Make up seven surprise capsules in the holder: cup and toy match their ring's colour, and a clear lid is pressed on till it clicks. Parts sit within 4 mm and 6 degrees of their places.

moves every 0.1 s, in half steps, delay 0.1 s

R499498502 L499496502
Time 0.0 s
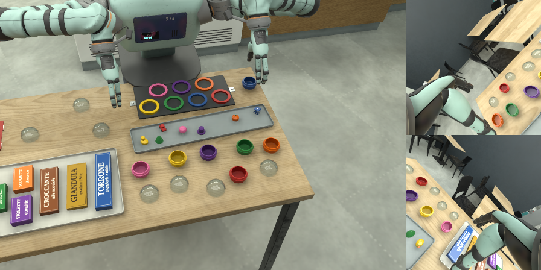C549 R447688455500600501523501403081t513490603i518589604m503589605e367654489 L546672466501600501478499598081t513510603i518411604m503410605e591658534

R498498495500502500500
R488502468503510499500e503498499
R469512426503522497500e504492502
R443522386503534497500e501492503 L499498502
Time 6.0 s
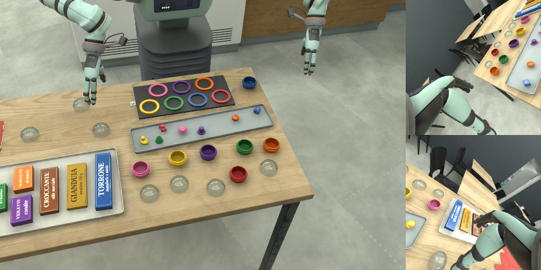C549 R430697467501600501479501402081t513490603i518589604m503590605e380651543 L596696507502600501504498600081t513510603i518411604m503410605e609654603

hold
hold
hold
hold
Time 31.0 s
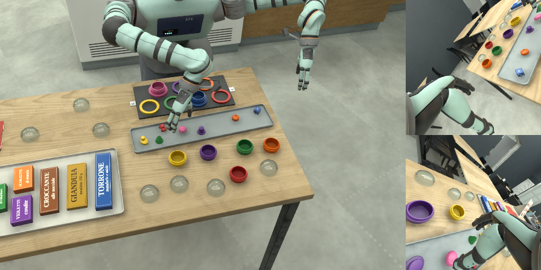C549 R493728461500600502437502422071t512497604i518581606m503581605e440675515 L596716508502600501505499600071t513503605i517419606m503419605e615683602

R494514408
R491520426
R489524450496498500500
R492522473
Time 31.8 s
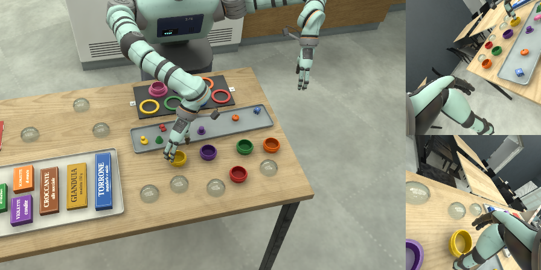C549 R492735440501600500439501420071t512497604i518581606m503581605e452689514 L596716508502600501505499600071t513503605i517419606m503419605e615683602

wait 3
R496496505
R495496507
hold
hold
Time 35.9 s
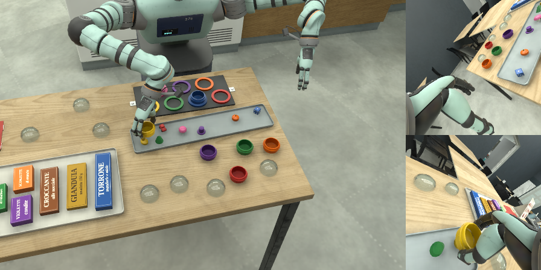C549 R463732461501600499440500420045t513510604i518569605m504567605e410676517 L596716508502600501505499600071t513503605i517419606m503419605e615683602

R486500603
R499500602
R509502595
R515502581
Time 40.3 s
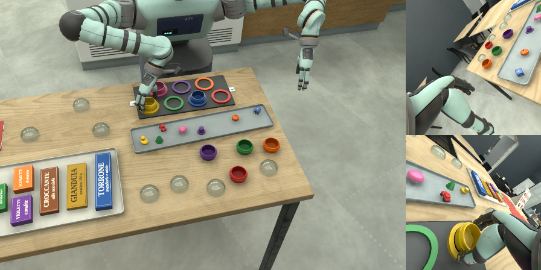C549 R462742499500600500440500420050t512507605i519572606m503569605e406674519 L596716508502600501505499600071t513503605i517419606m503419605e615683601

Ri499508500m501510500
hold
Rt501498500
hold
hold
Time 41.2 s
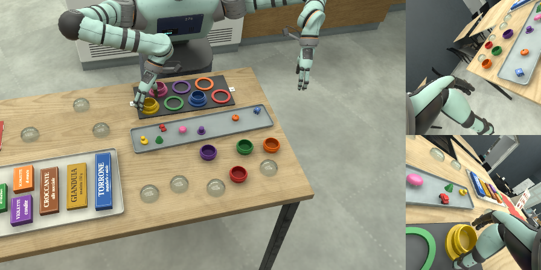C549 R462739499501600500440501420071t513497605i518581606m503581605e405674520 L596716508502600501505499600071t513503605i517419606m503419605e615683601

R487424490500488500500
R474416480500482500500
R455426463500478500500
R436444446500476500500
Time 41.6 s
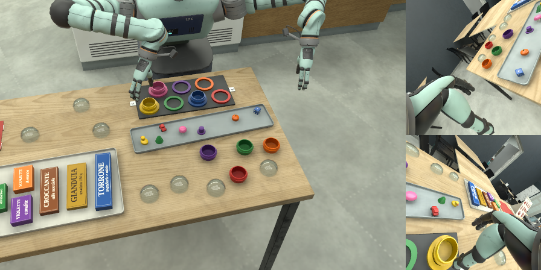C549 R460725496501600501447501415071t513497605i518581606m503581605e398667526 L596716508502600501505499600071t513503605i517419606m503419605e615683601

R426466435498476499500
R424484430498478499500
R426494435500478500500
R431498442497480501500
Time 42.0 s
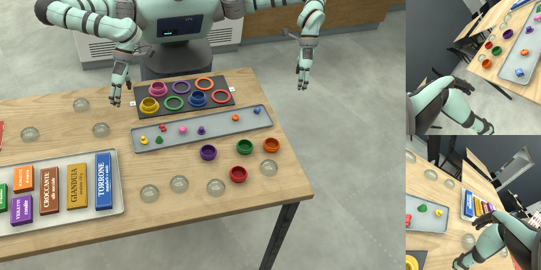C549 R443717480501600501465502406071t513497605i518581606m504581605e383671535 L596716508502600501505499600071t513503605i517419606m503419605e615683601

R443498451497484501500
R455498463498488499500
R469498476498490499500
R481498488
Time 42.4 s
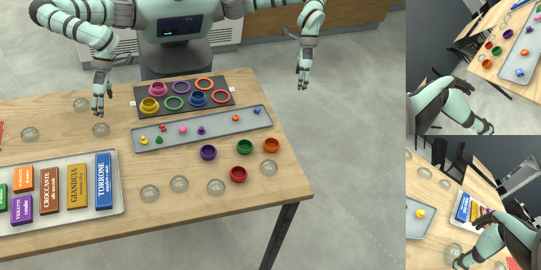C549 R431717470501600501477501403071t513497605i518581606m504581605e376676539 L596716508502600501505499600071t513503605i517419606m503419605e615683601

R492496494
R498496499
hold
hold
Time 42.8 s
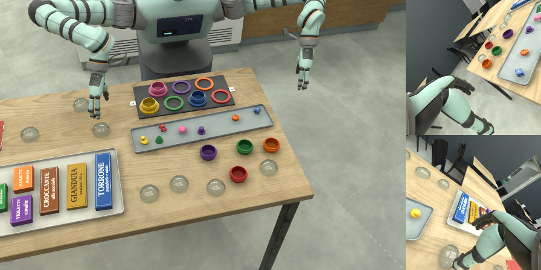C549 R430717469501600500478501402071t513497605i518581606m504581605e375676540 L596716508502600501505499600071t513503605i517419606m503419605e615683601

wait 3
R501496503500498500500
hold
hold
B500500499
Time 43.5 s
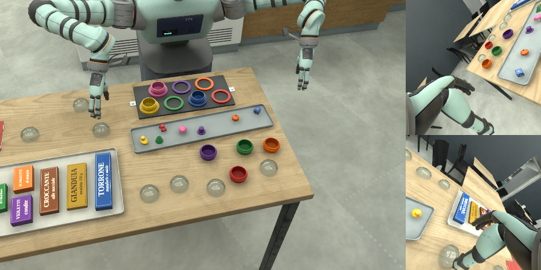C549 R430717469501600500479501402071t513497605i518581606m504581605e375676540 L596716508502600501505499600071t513503605i517419606m503419605e615683601

B502504490
B505509473
B508514457
B511518446
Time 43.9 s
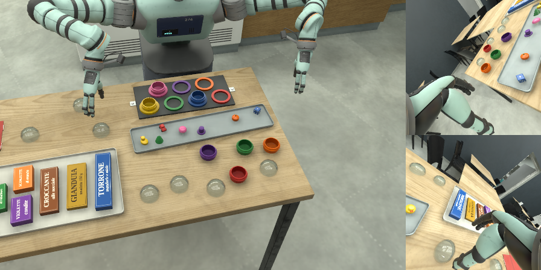C549 R425716470501600500475501403071t513497605i518581606m504581605e374676544 L592716503502600500509499600071t513503605i517419606m503419605e615683595

B512520443
B511518447
B508514457
B505509473
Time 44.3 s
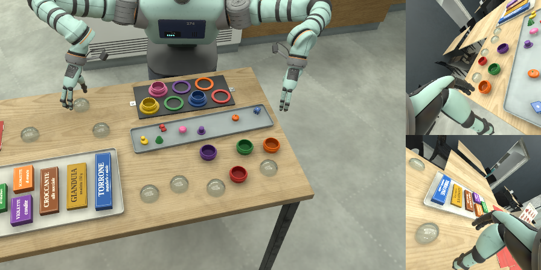C549 R408717478501600500459501409071t513497605i518581606m504581605e369676559 L579716482502600501526499597071t513503605i517419606m503419605e616683570

hold
hold
R498498504
hold
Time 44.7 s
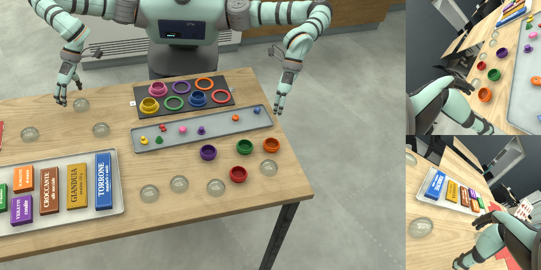C549 R403716481501600500455501411071t513497605i518581606m504581605e368676564 L573716477502600500530499595071t513503605i517419606m503419605e616683563

hold
hold
hold
hold
L498502495500504500500
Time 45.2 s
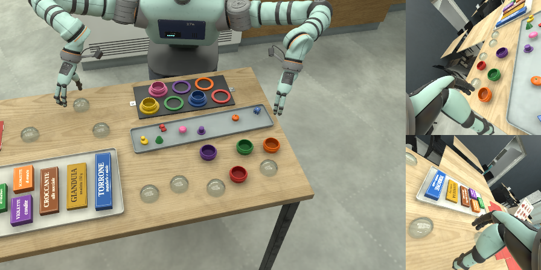C549 R403717481501600500455501411071t513497605i518581606m504581605e368676563 L574716477502600500530499595071t513503605i517419606m503419605e615683563

L496510485500508500500
L494522469500514500500
L491534455500520500500
L488544442500524500500
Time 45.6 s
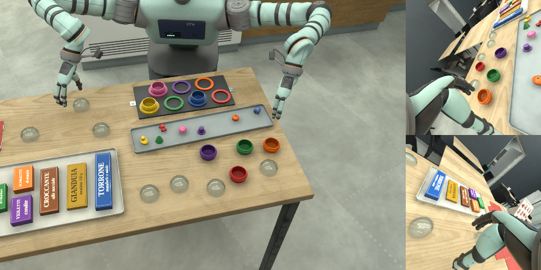C549 R403717481501600500455501411071t513497605i518581606m504581605e368676563 L573719473502600501536499593071t513503605i517419606m503419605e614684559

L486548437498528499500
L489546445497526501500
L492538457497522501500
L494526473498514499500
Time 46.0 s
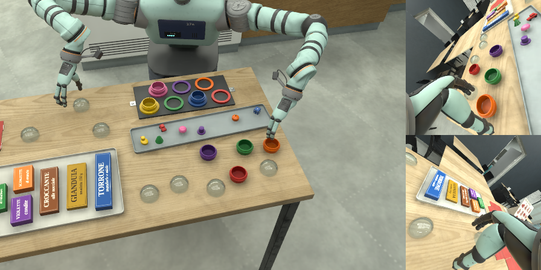C549 R403717481501600500455501411071t513497605i518581606m504581605e368676563 L570729461502600501552498585071t513503605i517419606m503419605e609690547

L497516488498508499500
L499506497
hold
hold
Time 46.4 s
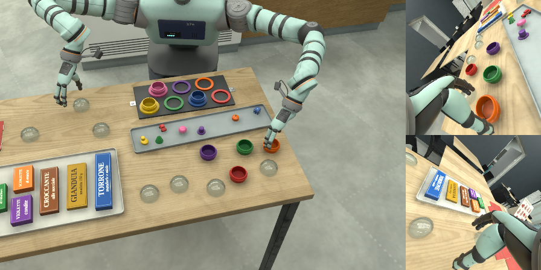C549 R403717481501600500455501411071t513497605i518581606m504581605e368676564 L570735455502600500560499580071t513503605i517419606m503419605e606694543

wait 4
L501496503
hold
hold
L500498500500502500500
L500502500500504500500
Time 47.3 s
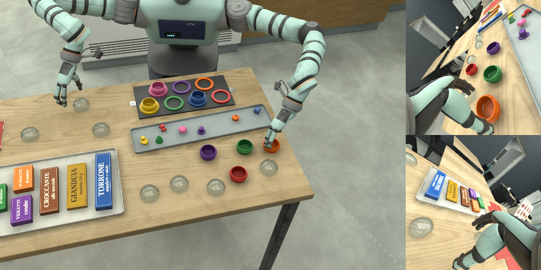C549 R403717481501600500455501411071t513497605i518581606m504581605e368676563 L570735455502600500560499580071t513503605i517419606m503419605e606694543

L499514502500506500500
L499526502
L501528503500502500500
L500526504
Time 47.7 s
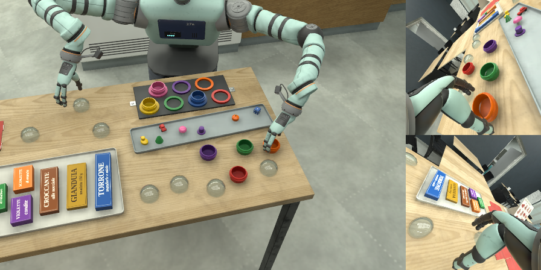C549 R403717481501600500455501411071t513497605i518581606m504581605e368676563 L570738455502600500563499578071t513503605i517419606m503419605e606696542

L498520504
L499514502
L501508503
L499504502
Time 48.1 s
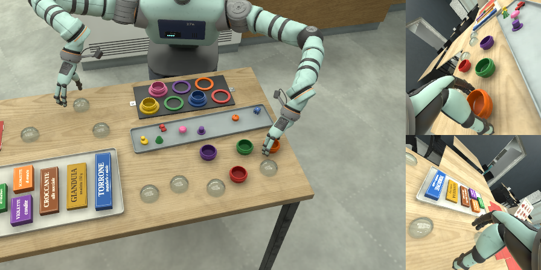C549 R403717481501600500455501411071t513497605i518581606m504581605e368676564 L570744455502600500563499578071t513503605i517419606m503419605e606698542

L499500502
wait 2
Lt500498500i500502500m500502500
Lt500493500i500507500m500508500
Lt500489500i500511500m500512500
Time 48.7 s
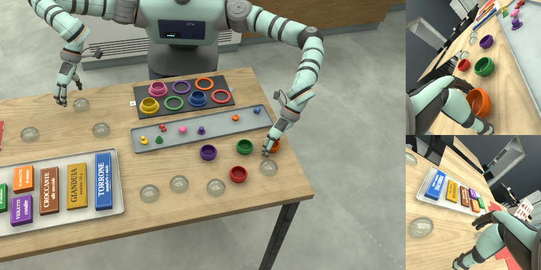C549 R403717481501600500455501411071t513497605i518581606m504581605e368676564 L570745455502600500563499578071t513503605i517419606m503419605e607698542

Lt500490500i500511500m500512500
Lt500490500i500510500m500512500
Lt500495500m500505500
L499494502t500501500i500500499m500501500
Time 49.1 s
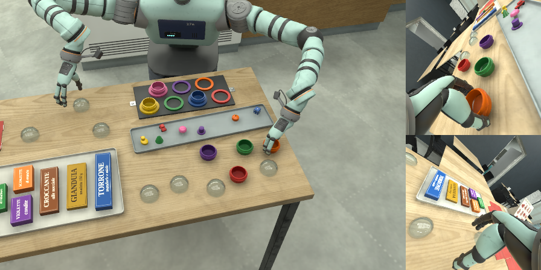C549 R403717481501600500455501411071t513497605i518581606m504581605e368676563 L570745455502600500563499578047t513492605i517431606m503433606e607698542

L499488502t500496499i500501499
L499480502t500491499i500504499m501502499
L499462506498504499500e495486496
L494448515498510499500t500491500i500507500m500505499e496480498
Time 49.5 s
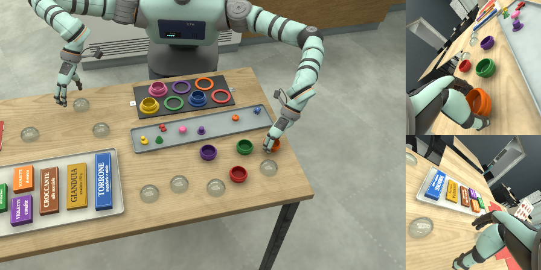C549 R403717481501600500455501411071t513497605i518581606m504581605e368676563 L570743455502600500563499578046t513491604i518431605m503433606e606698542

L475448537500518500500e503482508
L457456560500524500500t501492500e510482517
L448472575500528500500
L443484582502530501500
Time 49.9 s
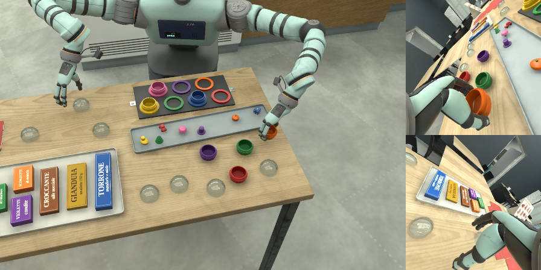C549 R403717481501600500455501411071t513497605i518581606m504581605e368676564 L564733462502600499572499569045t513492605i518432605m503435605e608692545

L441492586502532501500
L439496585502532501500
L437498586502530501500
L438500587502530501500
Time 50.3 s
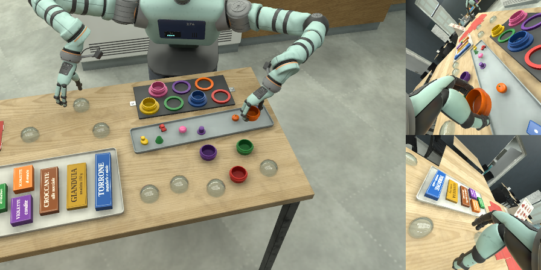C549 R403717481501600500455501411071t513497605i518581606m504581605e368676563 L551731480502600498586499550045t513492605i518432605m503435605e612691552

L439500585504532502500
L439498585504532502500
L440498587502530501500e493494495
L440498587502530501500e493494491
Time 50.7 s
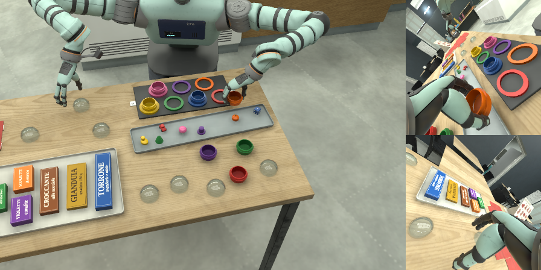C549 R403717481501600500455501411071t513497605i518581606m504581605e368676563 L538731498502600498596499529045t513492605i518432605m503435605e613690553

L440500587502532501500e490500483
L441500586502532501500e484500476
L443502582502528501500
L447504573502526501500
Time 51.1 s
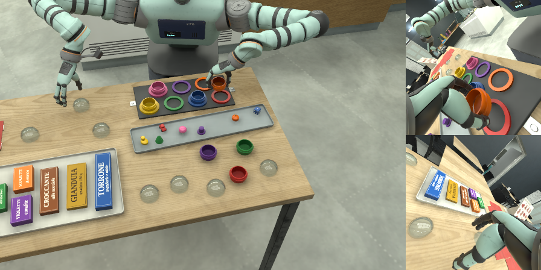C549 R403717481501600500455501411071t513497605i518581606m504581605e368676563 L524731517502600498600499506045t513492605i518432605m503435605e611688551

L457506560502522501500
L469508546501516503500
L484512526501510503500
L495512511
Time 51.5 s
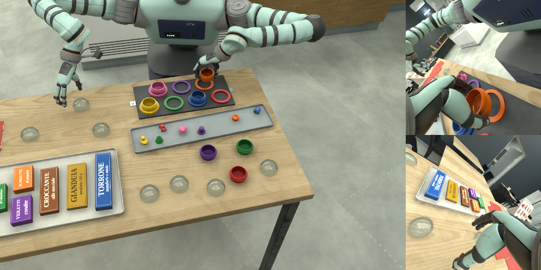C549 R403717481501600500455501411071t513497605i518581606m504581605e368676563 L514733529501600498599499490045t513492605i518432605m503435605e607689545

L498506504
hold
hold
hold
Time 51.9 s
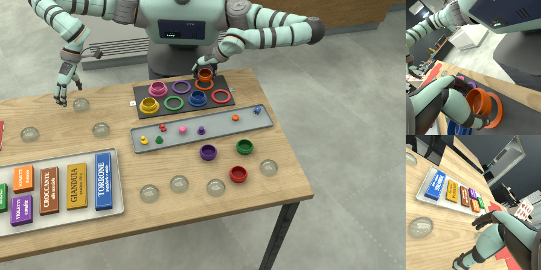C549 R403717481501600500455501411071t513497605i518581606m504581605e368676563 L514735530501600498599499488045t513492605i518432605m503435605e607690544

hold
hold
hold
L502498501
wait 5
L496500500
L494504499
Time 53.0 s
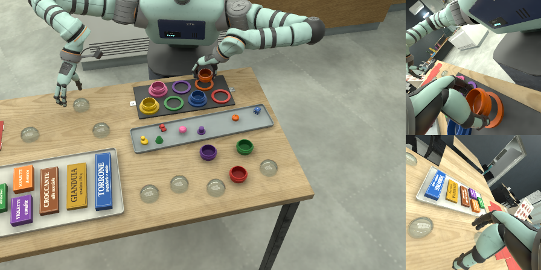C549 R403717481501600500455501411071t513497605i518581606m504581605e368676563 L514735530501600498599499488045t513492605i518432605m503435605e607690544

L494510498
L496516498
L499518502
L501516503
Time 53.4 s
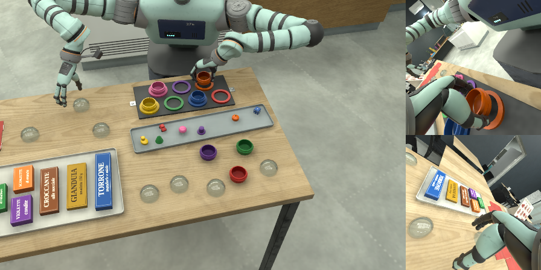C549 R403717481501600500455501411071t513497605i518581606m504581605e368676563 L512739529501600498599499488045t513492605i518432605m503435605e606692542

L502512501
L502508501
L501504503
hold
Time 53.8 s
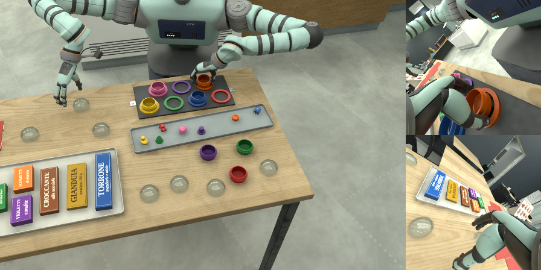C549 R403717481501600500455501411071t513497605i518581606m504581605e368676563 L513742529500600498599499488045t513492605i518432605m503435605e606694542

hold
Lt500493500i499504500m501503500
Lt500498500i500501500m500501500
Lt500501500i500499500m500499500
Lt500501500i500499500
Lt500502500i500498500m500498500
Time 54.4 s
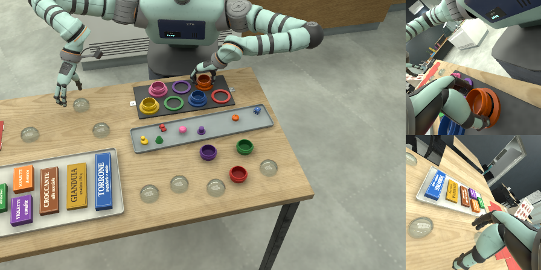C549 R403717481501600500455501411071t513497605i518581606m504581605e368676563 L513742530500600498599499488048t513493605i518431605m503434605e606694542

Lt500502500i500497500m500497500
Lt500506500i500494500m500492500
Lt500510500i500489500m500483500
Lt500507500m500482499
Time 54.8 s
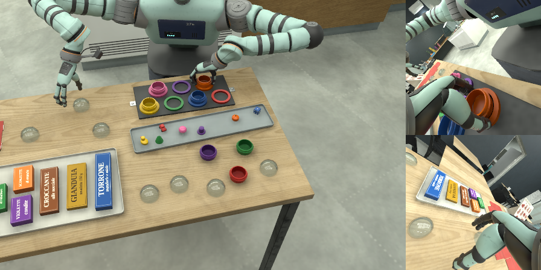C549 R403717481501600500455501411071t513497605i518581606m504581605e368676563 L513742530500600498599499488057t513497605i518426606m503429605e606694542

Lm501490499
Lm501500500
hold
hold
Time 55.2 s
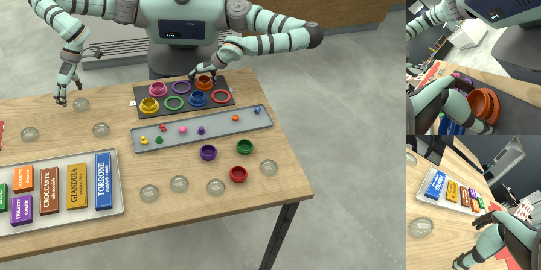C549 R403717481501600500455501411071t513497605i518581606m504581605e368676563 L513742530501600498599499488073t513503605i518419605m504417605e606694542

L499488502
L500476500m500501500
L503460499
L505446493500498500500
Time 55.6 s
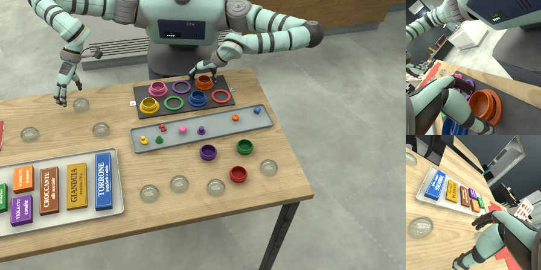C549 R403717481501600500455501411071t513497605i518581606m504581605e368676563 L513739529501600498599499488072t513503605i518419605m504418605e606693542

L516446468500492500500
L528454436500488500500
L537470416500486500500
L541484406500486500500
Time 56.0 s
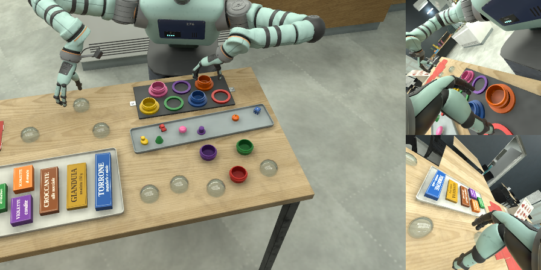C549 R403717481501600500455501411071t513497605i518581606m504581605e368676563 L517728519500600498600499495072t513503605i518419605m504419605e607689545

L541494405498486499500e493504491
L540498404498486499500
L541500406498484499500
L541502405498484499500
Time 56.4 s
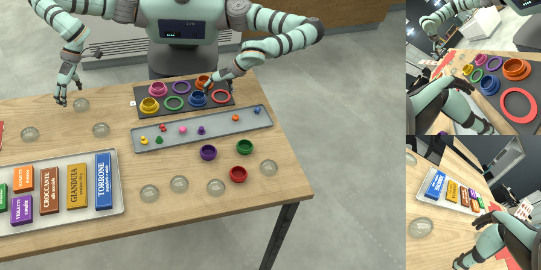C549 R403717481501600500455501411071t513497605i518581606m504581605e368676564 L526727497500600499600500505072t513503605i518419605m504419605e606690543

L541500405498484499500
L541498405498484499500
L541498405496486498500
L539500406497486497500e458506460
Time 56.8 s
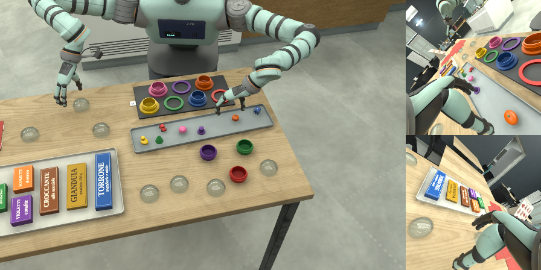C549 R403717481501600500455501411071t513497605i518581606m504581605e368676563 L535727479500600500599500516072t513503605i518419605m504419605e602693538

L536504411499484497500
L533510418498486499500
L528520436496488498500
L521526457496490498500
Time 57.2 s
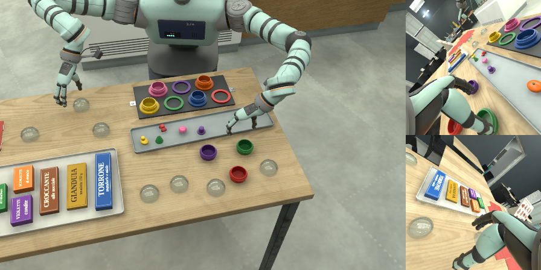C549 R403717481501600500455501411071t513497605i518581606m504581605e368676564 L544729457500600500596500526072t513503605i518419605m504419605e593695530

L512522477
L504518491499496497500
hold
hold
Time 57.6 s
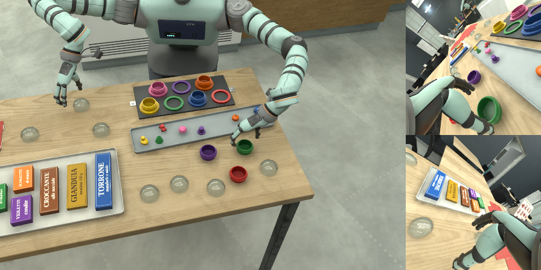C549 R403717481501600500455501411071t513497605i518581606m504581605e368676564 L546734452501600499595499531072t513503605i518419605m504419605e589698527

hold
hold
hold
L503506503
L505516504
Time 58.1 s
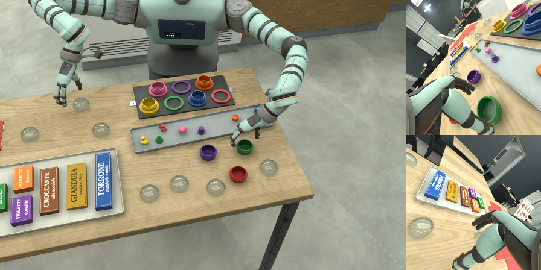C549 R403717481501600500455501411071t513497605i518581606m504581605e368676564 L546734452502600499595499531072t513503605i518419605m504419605e589698527

L503526503
L501532503
L500530504
L498522504
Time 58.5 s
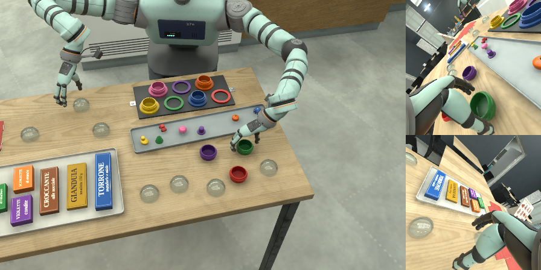C549 R403717481501600500455501411071t513497605i518581606m504581605e368676564 L547740452502600499595499531072t513503605i518419605m504419605e590701527

L499514502
L501508503
L500502504
hold
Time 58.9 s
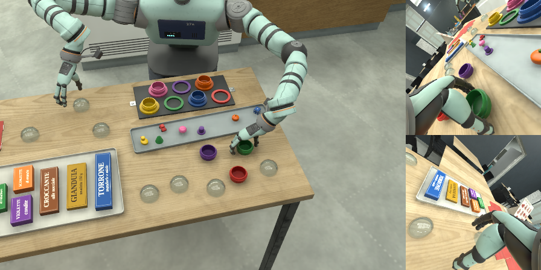C549 R403717481501600500455501411071t513497605i518581606m504581605e368676564 L546745452502600499595499531072t513503605i518419605m504419605e591703527

L501496503499500502500
hold
hold
Lt500498500i500502500m500503500
Lt500492500i500508500m500508500
